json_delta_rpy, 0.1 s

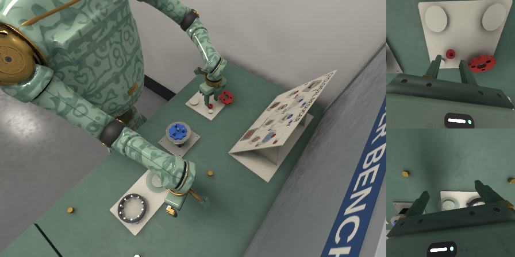R 473 -260 113, 0 0 -100, 0 -100 0, 110. L 397 202 54, 0 0 -100, 48 88 0, 44. Base. Camera 582 -405 806, -22 49 -84, 91 41 -1

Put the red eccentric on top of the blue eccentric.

{"left": {"position": {"x": -0.8, "y": 0.7, "z": -1.4}, "rotation": {"roll": 0.0, "pitch": 0.0, "yaw": -4.5}}}
